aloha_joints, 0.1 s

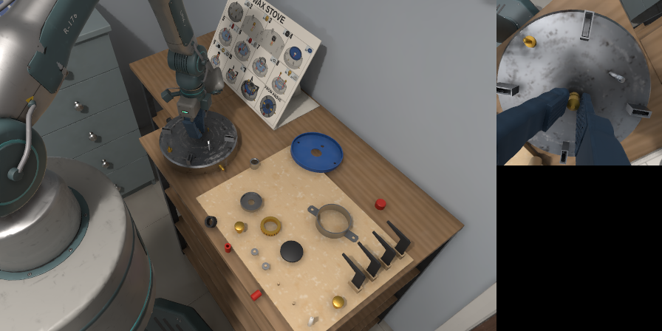R joints -24 63 101 0 15 84, 507 214 67, 0 0 -100, 87 50 0, 16. Torso joints 395. Camera 70 -460 893, 43 45 -78, 72 -69 -1
[-0.423, 1.106, 1.764, -0.005, 0.266, 1.474, 0.17, 0.395]

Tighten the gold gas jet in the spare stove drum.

[-0.422, 1.113, 1.761, -0.006, 0.264, 1.727, 0.14, 0.394]
